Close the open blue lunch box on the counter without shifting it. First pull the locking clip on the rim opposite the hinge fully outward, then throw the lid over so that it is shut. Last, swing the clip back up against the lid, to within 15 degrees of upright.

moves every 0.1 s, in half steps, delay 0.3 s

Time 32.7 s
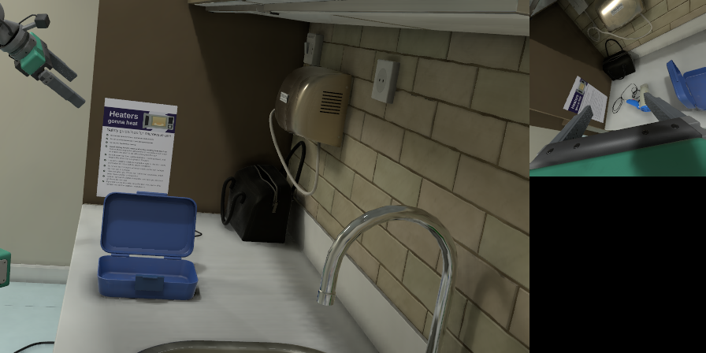C512 R400552632561556556542538417110e293542533

hold
R504500500501502502500
R520506499503508505500
R545514495504516512500
R575524488506528520500
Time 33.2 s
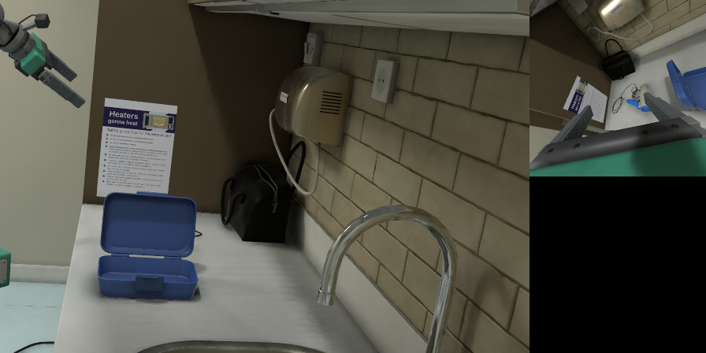C512 R400552632561556556542538417110e293542533

R604538478508538525500
R629554463513548529500
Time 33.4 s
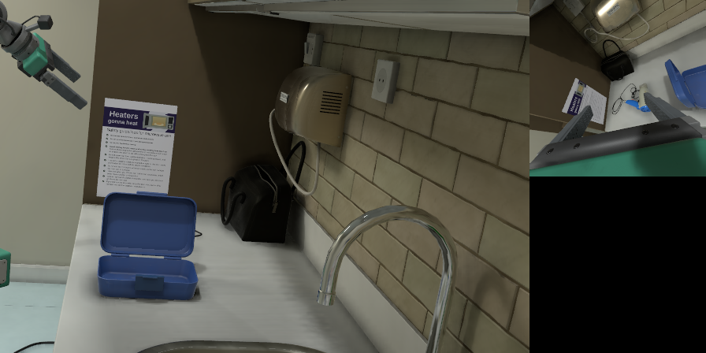C512 R403553632562557555537540416110e293541535

R650572441517558534500
R662590417521564536500
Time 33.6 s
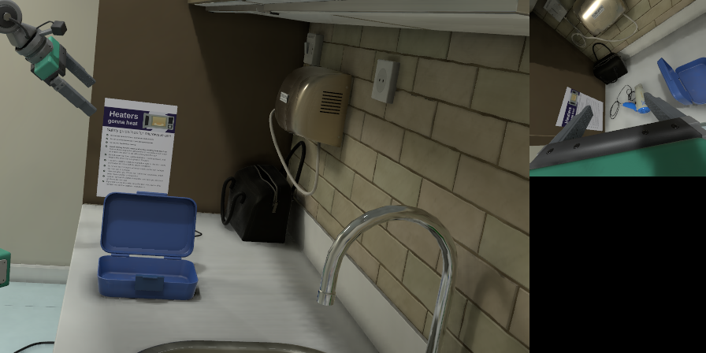C512 R412556630563561549523545414110e295537541

R662610390524568537500
R648622368526572534500
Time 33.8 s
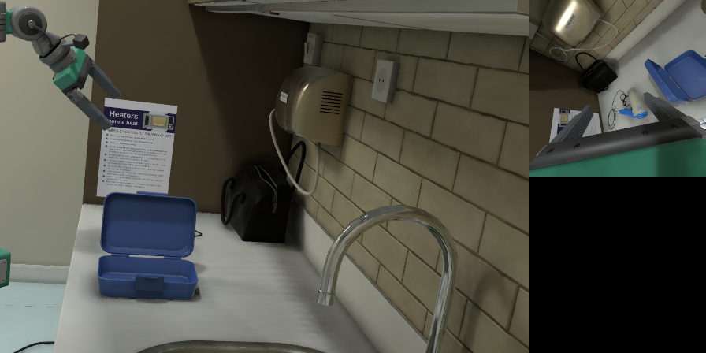C512 R427563625563566540501551414110e301531551

R627630354526572529500
R601630351524566526500
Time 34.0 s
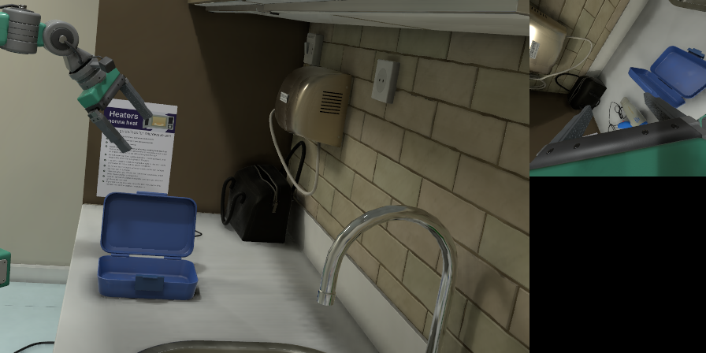C512 R444573616561573530473555421110e312526561

R574618361523558522500
R551604377518550518500
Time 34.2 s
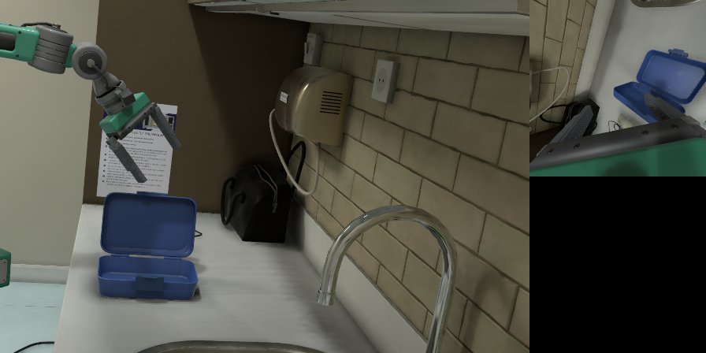C512 R460587601558578522446557438110e326523568

R530580406514538513500
R515550441508524507500
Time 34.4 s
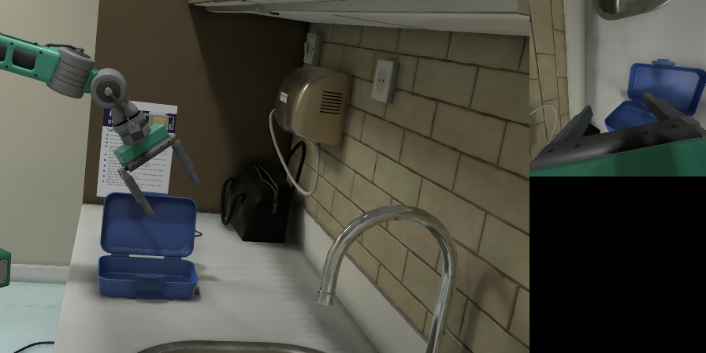C512 R470601585554582516429555457110e339524569

R506520472503512501500
R501504493
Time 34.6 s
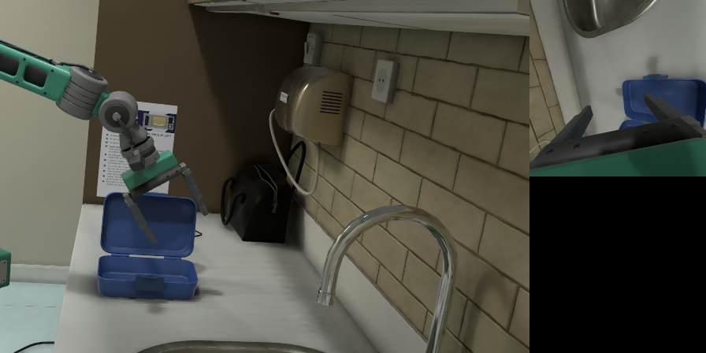C512 R474611573551585513419552474110e349526568

hold
hold
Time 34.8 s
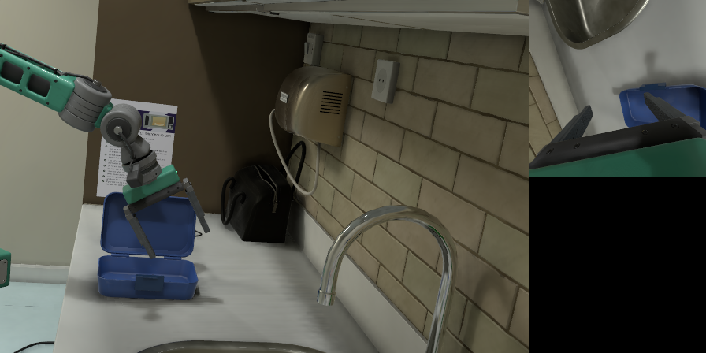C512 R476615568550586512416551481110e354527566

R500518500
R503534501
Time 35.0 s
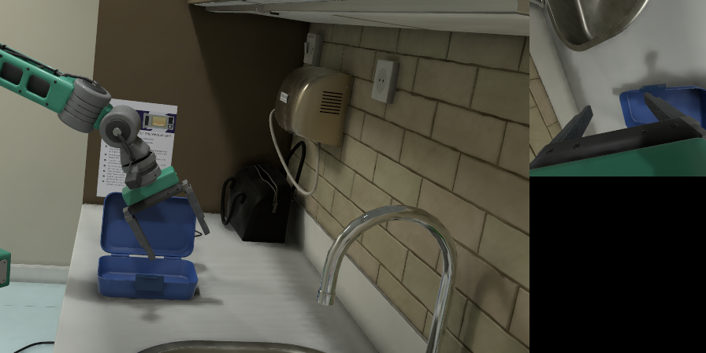C512 R476616567550586511416552482110e354528566

R504538503
R501532502
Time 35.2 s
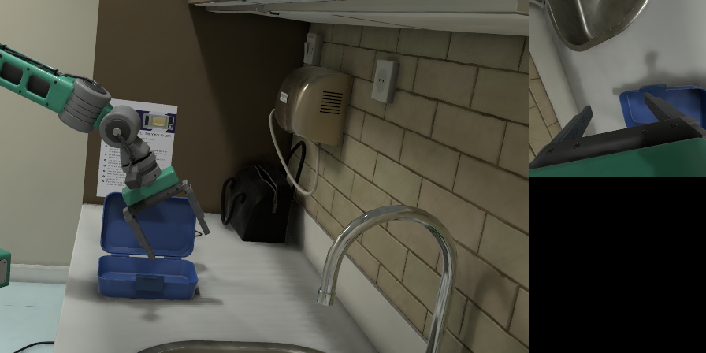C512 R476616567551586511416552482110e354528566

R500524500
R500518500
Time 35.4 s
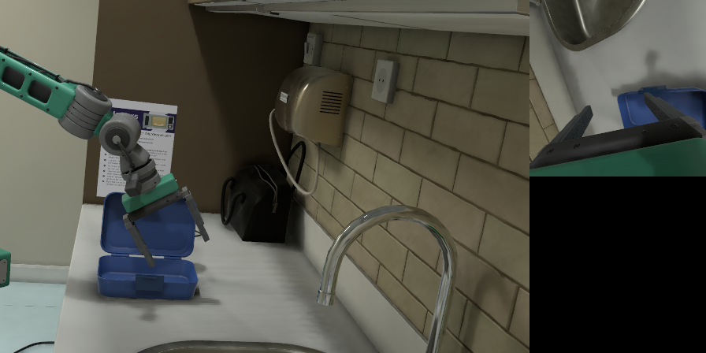C512 R476620568550586511416551482110e355528566

R500512500
R502514499
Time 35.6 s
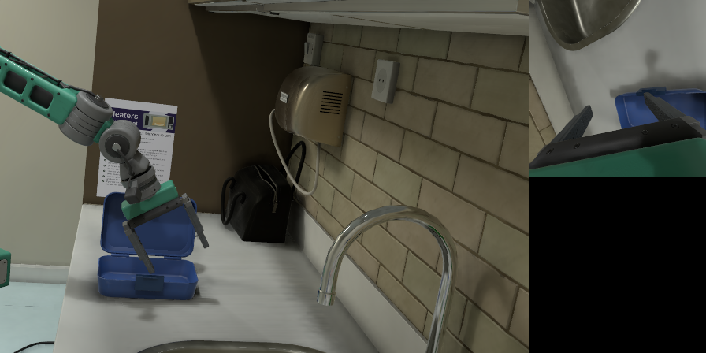C512 R476623568550586511416551482110e356529566

R502514495
R503512489
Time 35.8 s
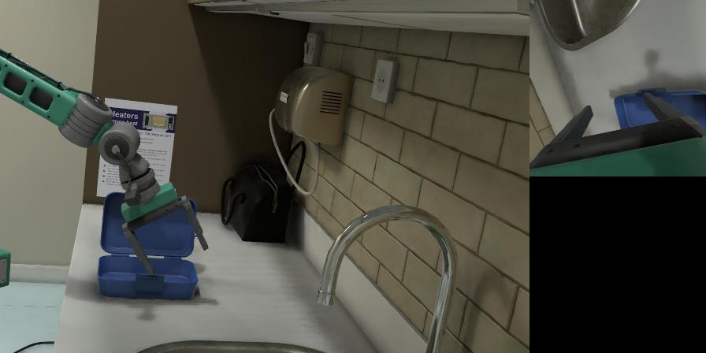C512 R476624568551586511416552482110e357529566

R503510485
R504508482
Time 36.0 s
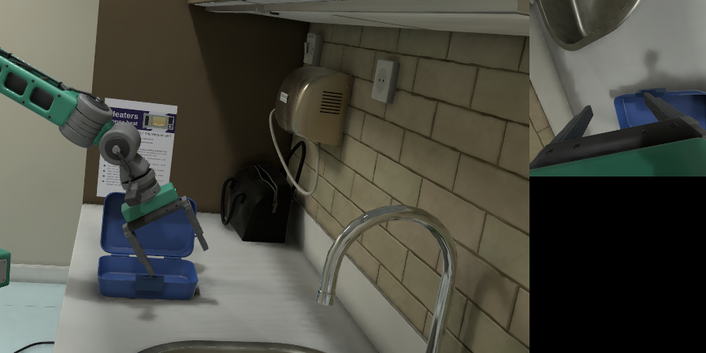C512 R476624568550586510416551481109e357529566

R504510482502502499500
R503512485
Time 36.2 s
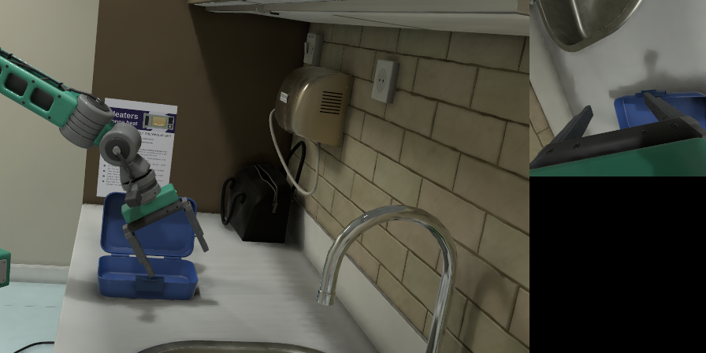C512 R476624567550586510416551481110e357529566

R503516485
R503520485
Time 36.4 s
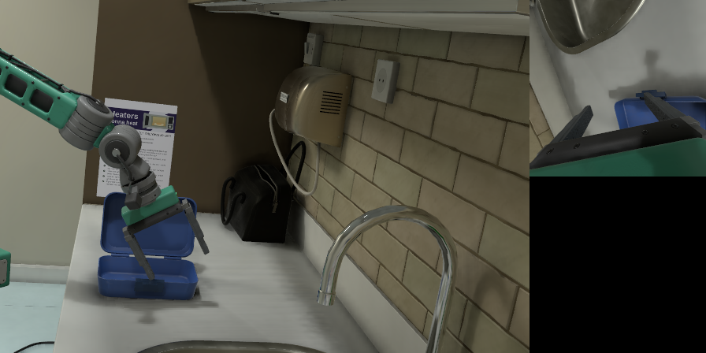C512 R477625564550586510416551482110e358530565

R503524487
R502522490
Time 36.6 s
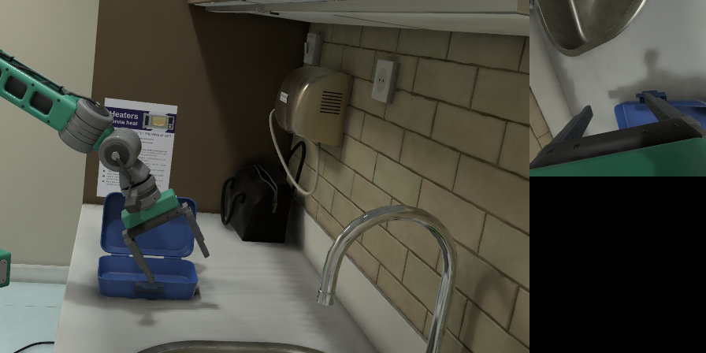C512 R477626562550586511416551482110e359530565

R502518495
R501514497
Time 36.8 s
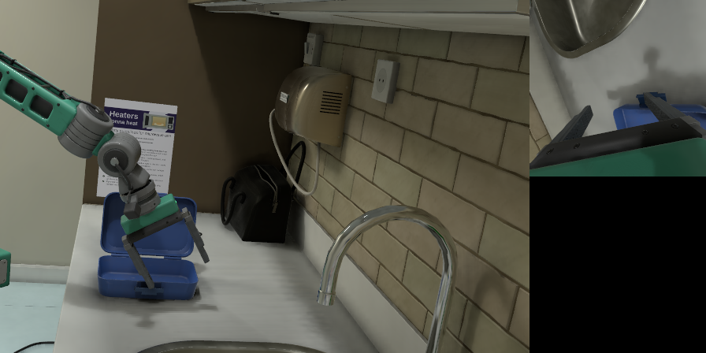C512 R478629561550586511416551482110e360531564

R499508498
hold
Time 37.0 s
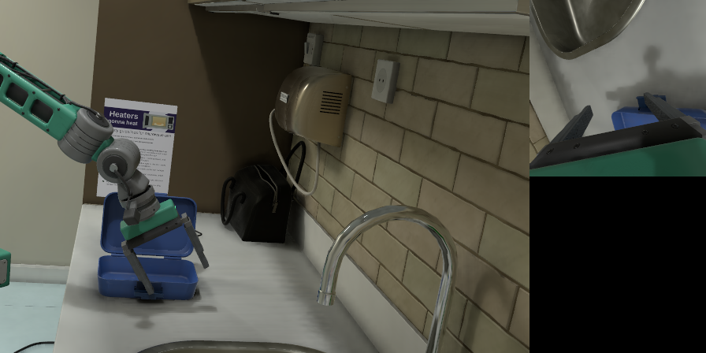C512 R478631560550586511416551482110e361531563

hold
R500486500
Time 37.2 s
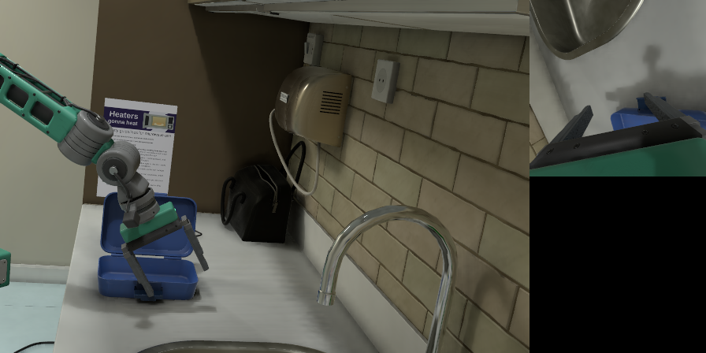C512 R478632560550586511416551482110e362532563

R500464504
R497438513
R494428523
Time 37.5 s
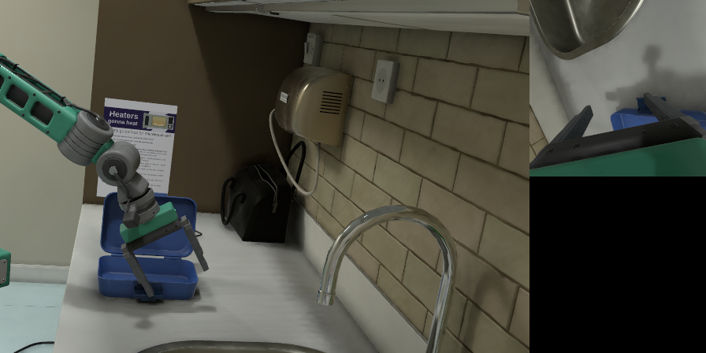C512 R478632560550586511416551482110e362532563

R492420538
R492414549
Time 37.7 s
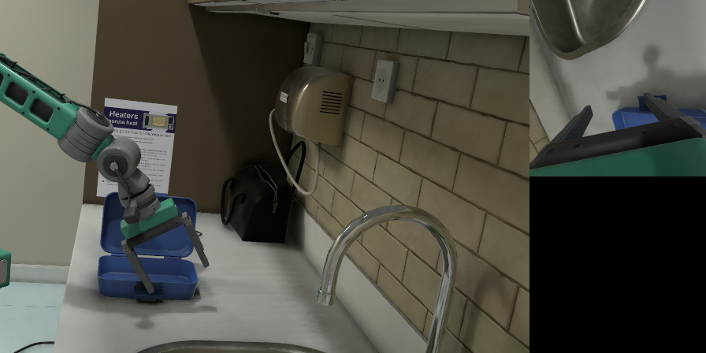C512 R478629560550586511416551483110e360531564

R488418560
R486424568
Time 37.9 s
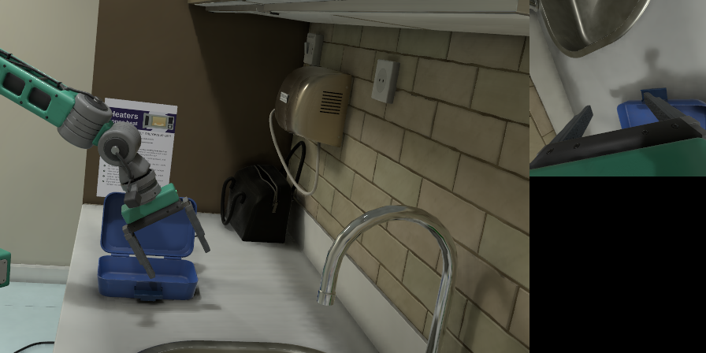C512 R477623562550586511416552483110e357529565

R485430575
R483438581
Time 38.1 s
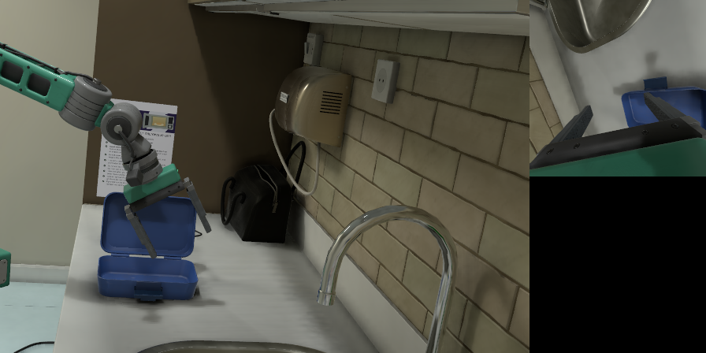C512 R476612568551586510416552483110e353527566

R481446586
R480454591
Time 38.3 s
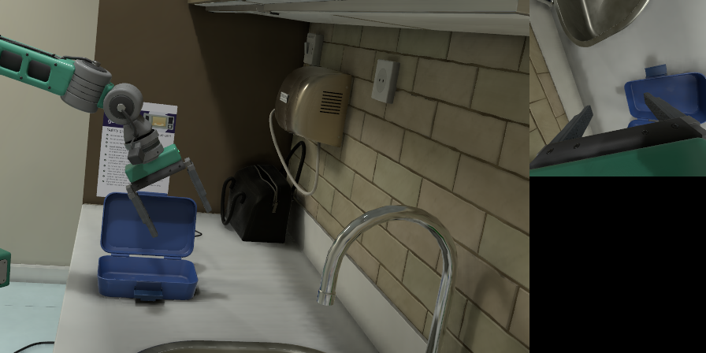C512 R475605573551586510416552483110e349526568

R481462595
R481474598
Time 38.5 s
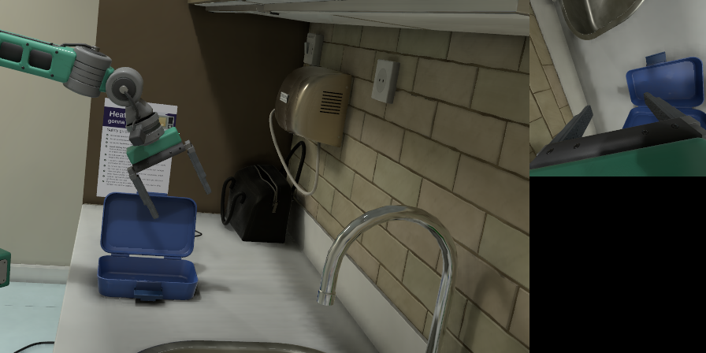C512 R473596584551586510416552483110e347525570

R479492599
R480508596
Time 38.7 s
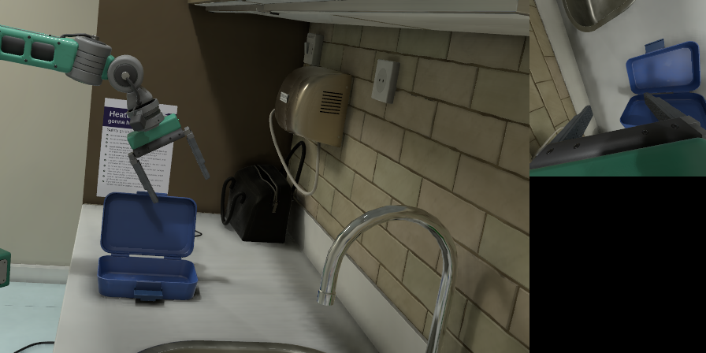C512 R471591594550586510416551483110e345524571

R483534581
R487556558
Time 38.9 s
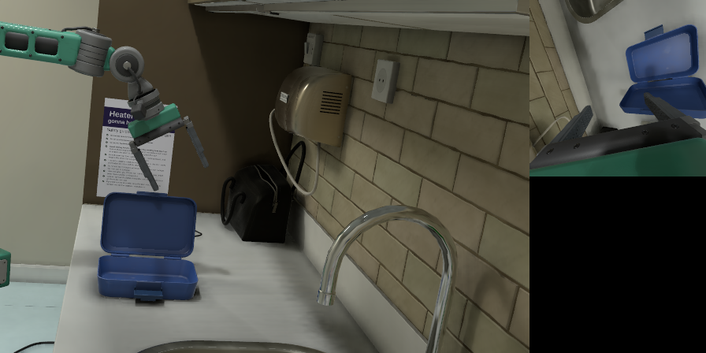C512 R468588604550586510416551483110e345524572

R494562528
R499552503
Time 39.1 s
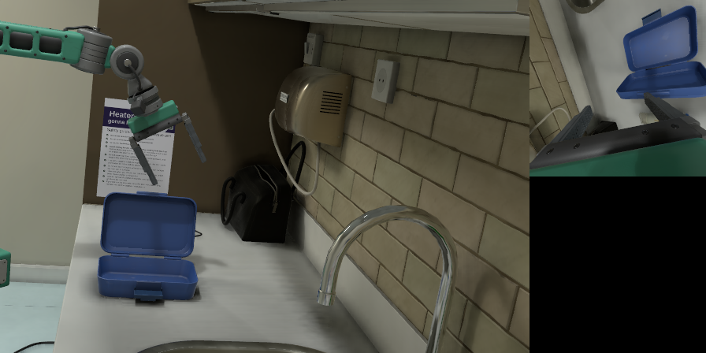C512 R466589615550586510416551483110e345524575

R504526482
R507498470
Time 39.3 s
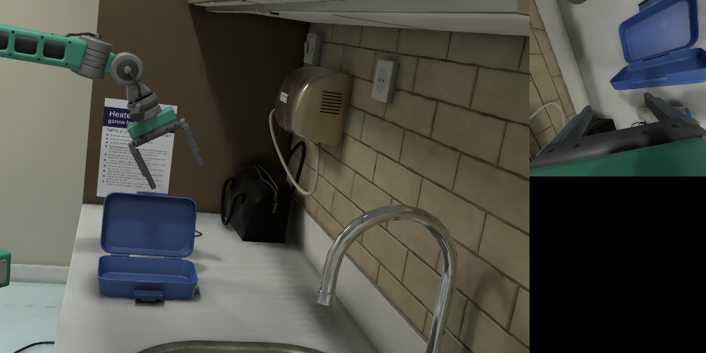C512 R465593621550586510416551482110e347525576

R507484461
R508482455
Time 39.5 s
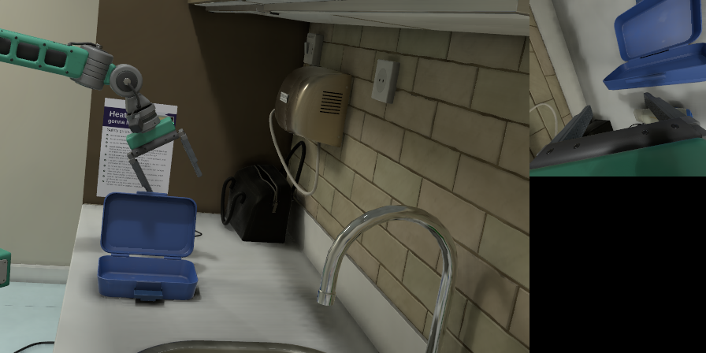C512 R465601622550586510416551482110e347525577

R509486452
R510488450
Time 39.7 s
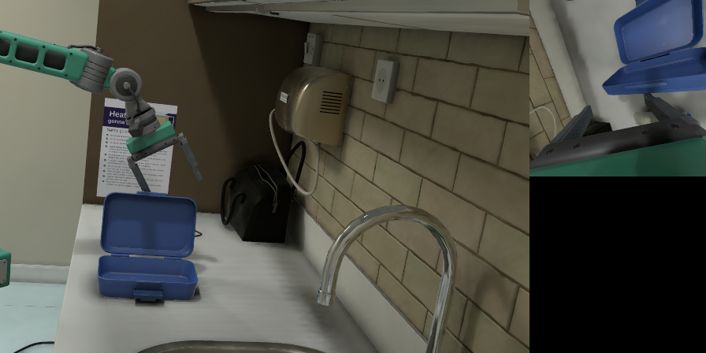C512 R465601619550586511416551482110e347525576

R511494447
R511498443
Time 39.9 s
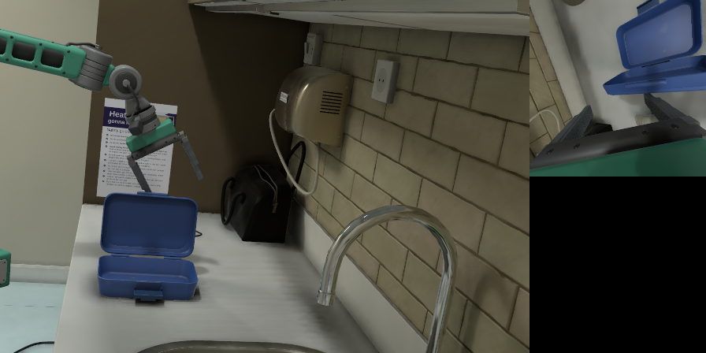C512 R466599615550586511416551483110e346525575

R511502438499500498500
R511504434500500496500
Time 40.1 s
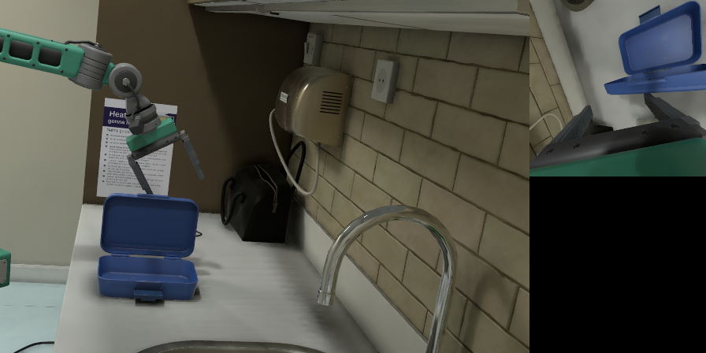C512 R467597609550586511416551482110e346525573

R509508421502500495500
R508516410503500492500
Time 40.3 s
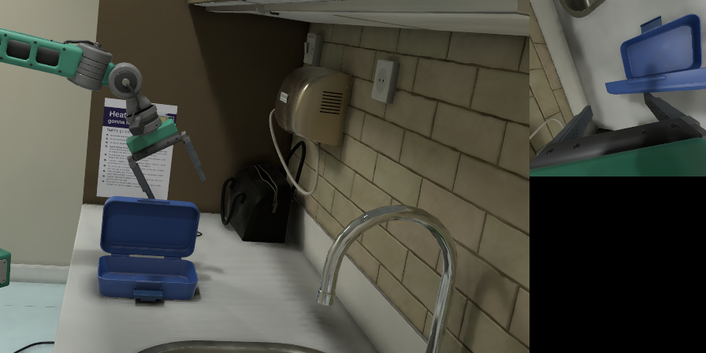C512 R469597603550586511416551482110e345525572

R505524405503500487500
R500532403502500486500
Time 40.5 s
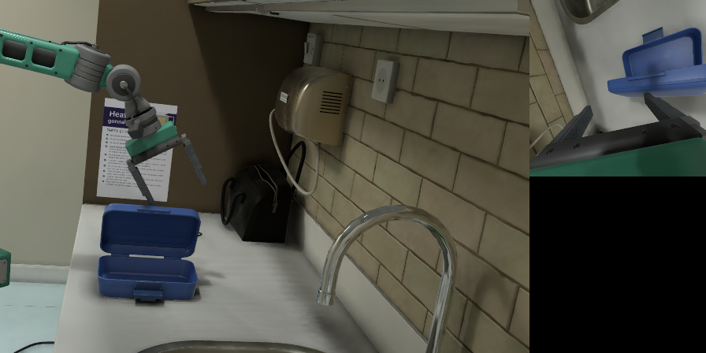C512 R470598596552585511417553482110e344524571

R492538405502500483500
R485544413505500479500
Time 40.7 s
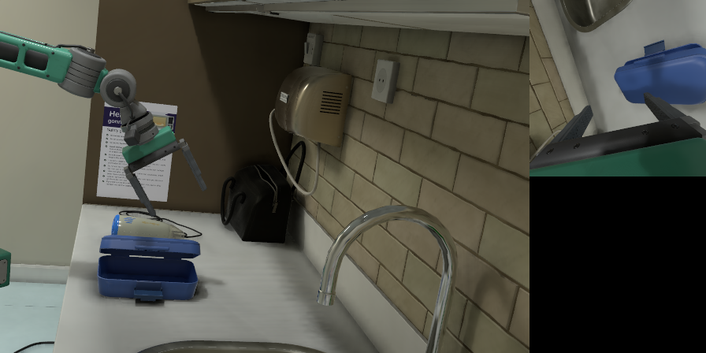C512 R471599586554583512418555483110e343524570

R478548426506502472500
R473550439507502470500
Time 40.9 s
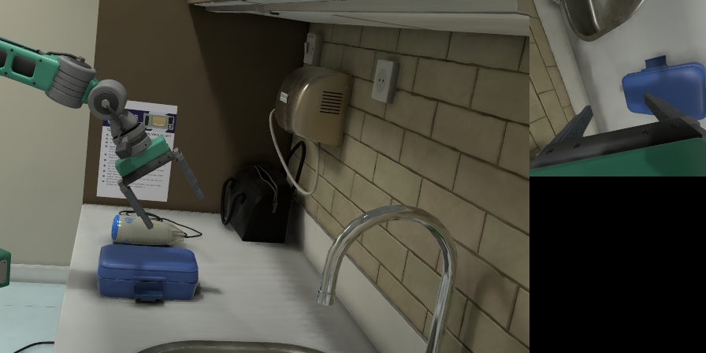C512 R471603576558580513422560483110e341525568

R474544459506500472500
R477538473503500476500
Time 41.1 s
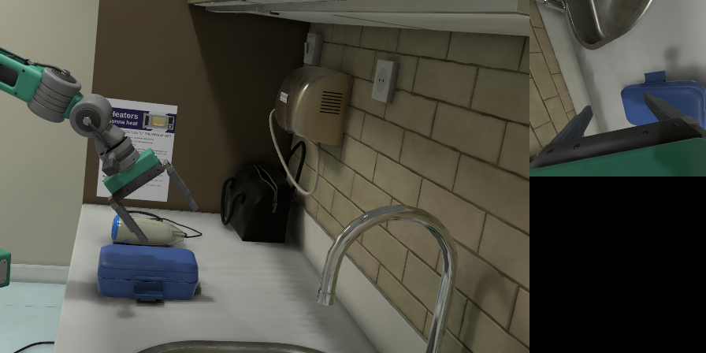C512 R469607566564575514426566484110e339525567

R479528486503500480500
R483518493503500487500
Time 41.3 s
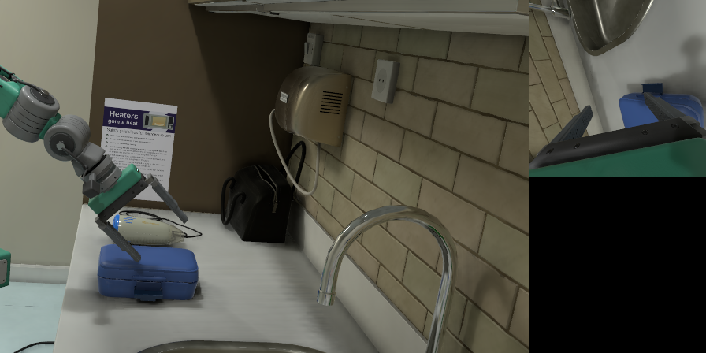C512 R466613559572567516434574486110e337526567

R492510497501500493500
hold
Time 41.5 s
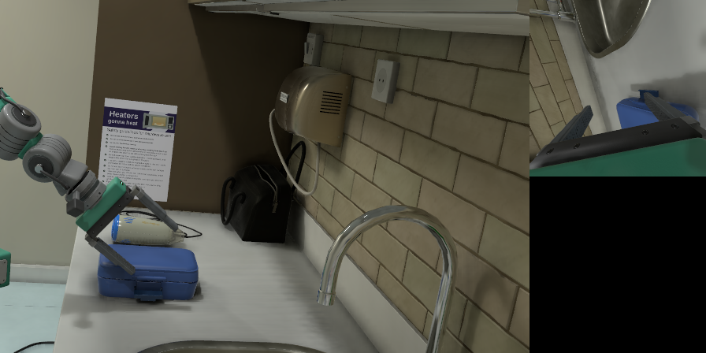C512 R464617556578560517441580487110e337527567

hold
hold
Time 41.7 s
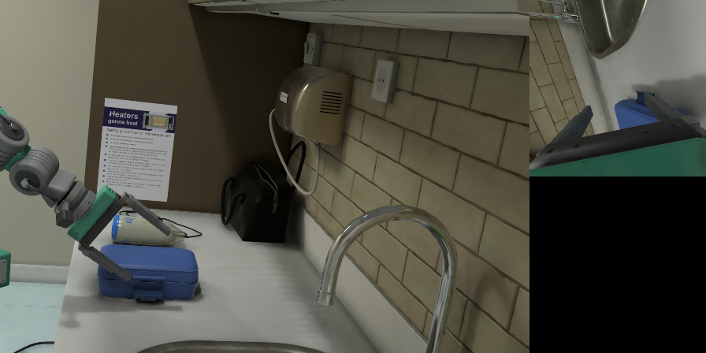C512 R462619555581555517446583488110e337528566

R500522500
R500544500
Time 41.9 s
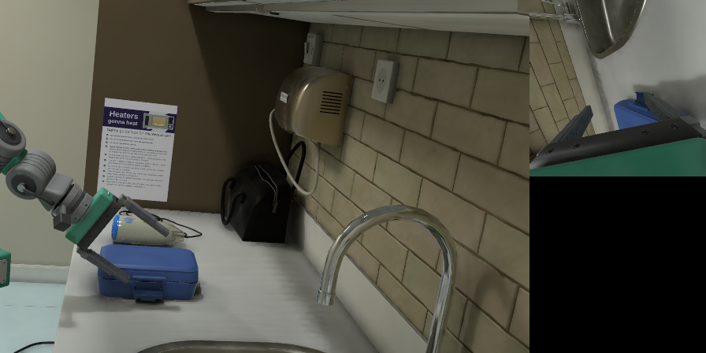C512 R462620555582554517447584488110e337528566

R501554502
R501550502
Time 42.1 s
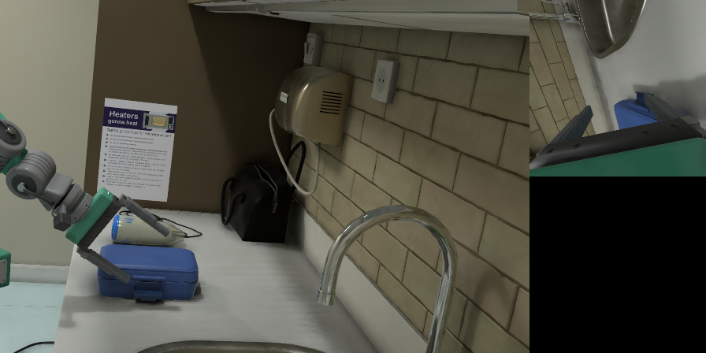C512 R462620556582554517447584488110e337528566

R505536502
R513524503
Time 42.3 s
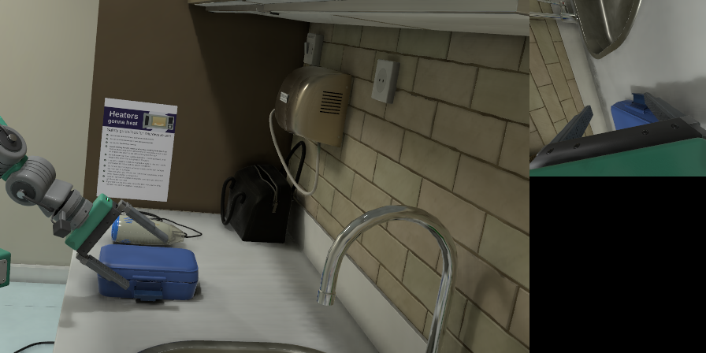C512 R462624555582554517447584488110e340529565

R518512504
R521502505
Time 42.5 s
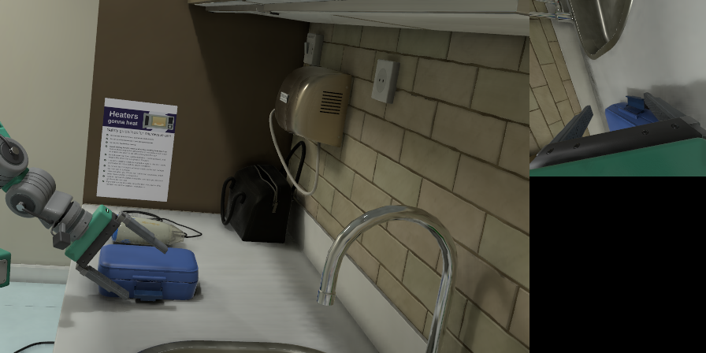C512 R462630556582555518447584488110e343530563

R514494502
R506490499
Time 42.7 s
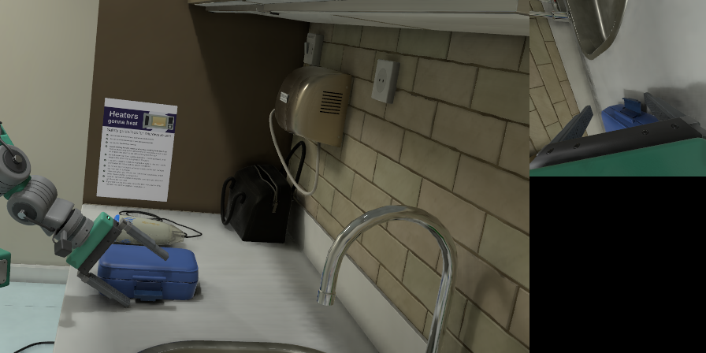C512 R463632556582554518447584488110e346531562

R501486497
R503482496
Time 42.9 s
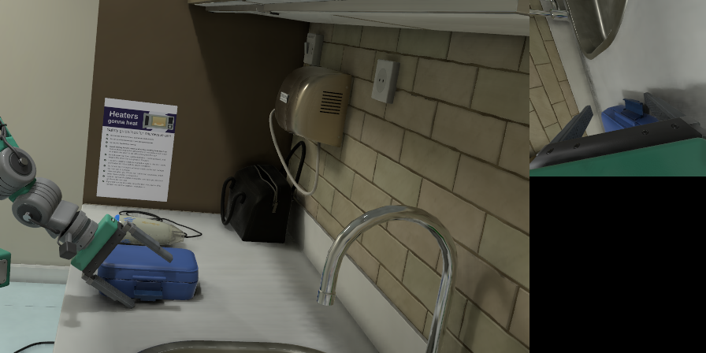C512 R466633557582554518447584488110e348531562

R501482497
R499480498
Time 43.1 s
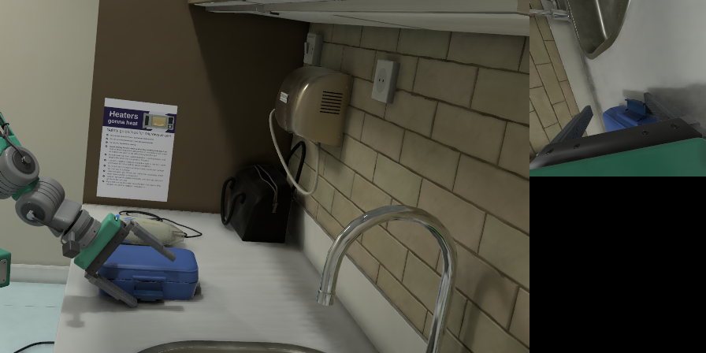C512 R466632557582555517447584488110e348531562

R500482500
R499482503
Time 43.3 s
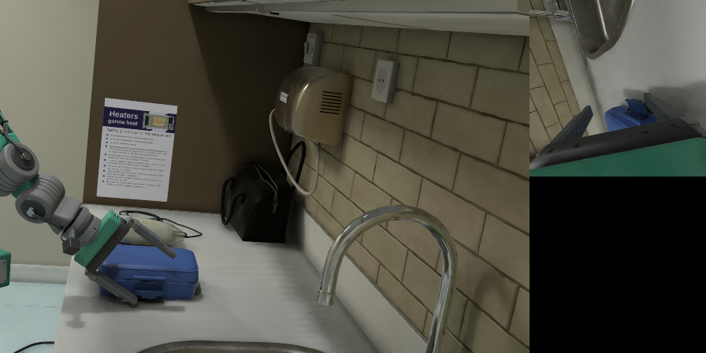C512 R466630556582555517447584488110e347531562

R498480505
R499480507
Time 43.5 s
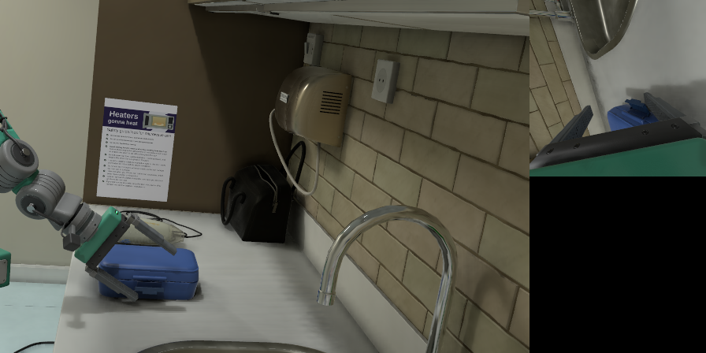C512 R466629556582555517447584488110e345530563

R500482509
R500486509
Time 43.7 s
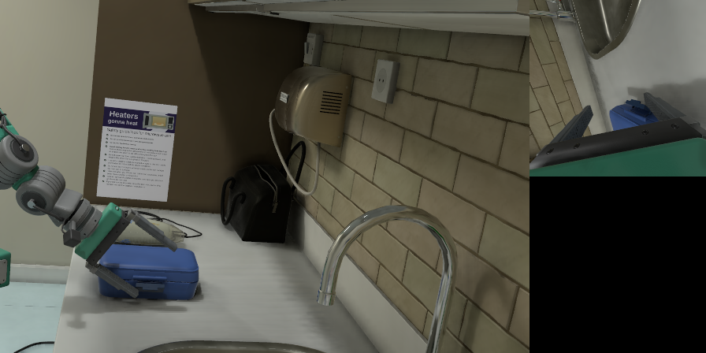C512 R466626556582555517447584488110e344530563

R497490508
R496496506
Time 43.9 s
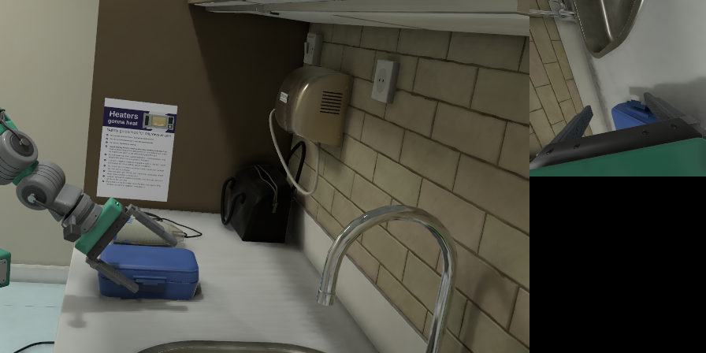C512 R466624557582554517447584488110e343529564

R498498505
hold
